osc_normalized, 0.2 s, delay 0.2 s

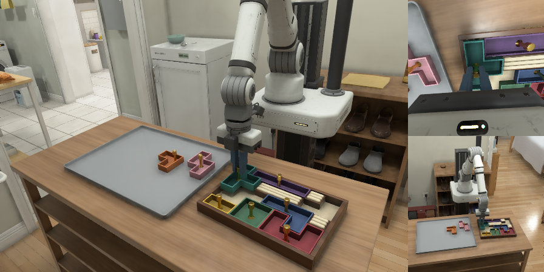R 526 64 922, 0 1 -100, 8 100 1, 12. Base. Camera 1131 409 1378, -71 -54 -45, -58 81 -6

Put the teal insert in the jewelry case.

[0.000, -0.006, -0.018, 0.000, 0.000, 0.000, 0.88, 0.000, 0.000, 0.000]
